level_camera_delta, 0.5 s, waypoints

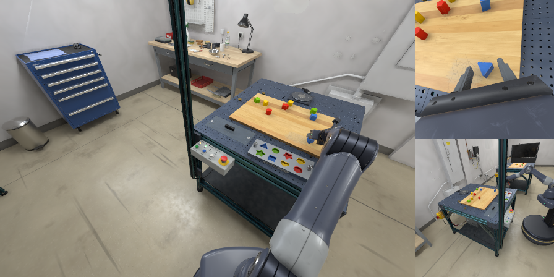R 607 611 672, 23 66 72, 95 0 -30, 58. Base. Head 0 43. Camera 691, 0 68 73, 100 0 0

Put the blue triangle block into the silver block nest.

R505521510501477500500
